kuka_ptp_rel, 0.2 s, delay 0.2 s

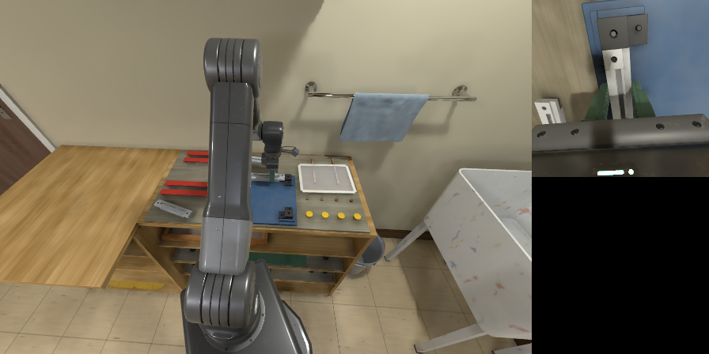R joints 27 50 84 0 46 -92, 495 -293 826, 0 0 -100, -90 43 0, 30. Torso joints 443. Base. Camera -93 -31 1486, 65 -26 -72, -37 -93 0

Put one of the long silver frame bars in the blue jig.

GRIP(39.5)
